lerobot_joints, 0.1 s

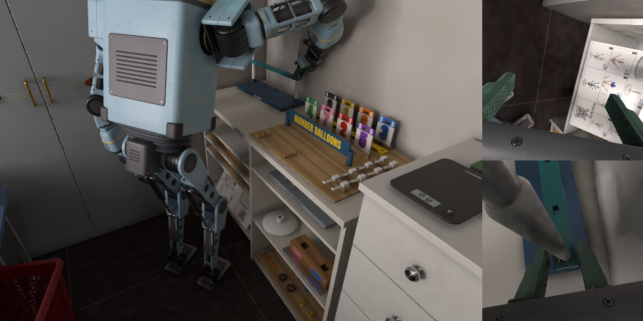R joints -48 133 29 87 -14 29 99, 565 -303 940, 30 54 -79, 88 -48 1, 34. L joints 1 26 -47 46 -138 -21 -115, 132 298 441, 55 -22 -80, 66 -48 58, 110. Torso joints 473. Base. Camera -876 -774 1435, 73 40 -55, 47 -88 -3
{"right_j1.pos": -47.5, "right_j2.pos": 133.4, "right_j3.pos": 28.6, "right_j4.pos": 87.4, "right_j5.pos": -13.7, "right_j6.pos": 29.0, "right_j7.pos": 99.4, "right_grip.pos": 31, "left_j1.pos": 0.5, "left_j2.pos": 25.6, "left_j3.pos": -47.3, "left_j4.pos": 46.3, "left_j5.pos": -137.5, "left_j6.pos": -21.3, "left_j7.pos": -114.6, "left_grip.pos": 100, "t1.pos": 473.1, "forward.pos": 0.0, "left.pos": 0.0, "turn_left.pos": 0.0}

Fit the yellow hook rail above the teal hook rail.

{"right_j1.pos": -42.5, "right_j2.pos": 131.4, "right_j3.pos": 25.7, "right_j4.pos": 89.5, "right_j5.pos": -14.6, "right_j6.pos": 31.0, "right_j7.pos": 100.1, "right_grip.pos": 31, "left_j1.pos": 0.5, "left_j2.pos": 25.6, "left_j3.pos": -47.3, "left_j4.pos": 46.3, "left_j5.pos": -137.5, "left_j6.pos": -21.3, "left_j7.pos": -114.6, "left_grip.pos": 100, "t1.pos": 473.1, "forward.pos": -0.1, "left.pos": -0.1, "turn_left.pos": 0.0}
